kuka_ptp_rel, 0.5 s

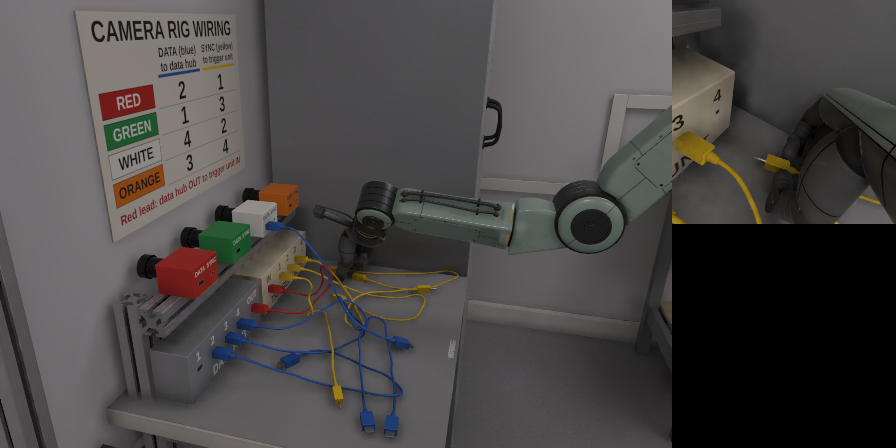R joints -18 32 63 -39 -75 93, 775 99 -1, 30 9 -95, 41 -91 5, 7, tips 22 38 128, 24 75 131, 8 52 89, -13 48 80. Torso joints 631. Camera 197 963 512, 53 -77 -36, -83 -56 0

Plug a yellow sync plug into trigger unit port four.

GRIP(0.0)
SET_thumb({thumb_x -0.2, thumb_y 1.5, thumb_z 0.3})
SET_index({index_x 0.0, index_y -5.3, index_z 0.9})
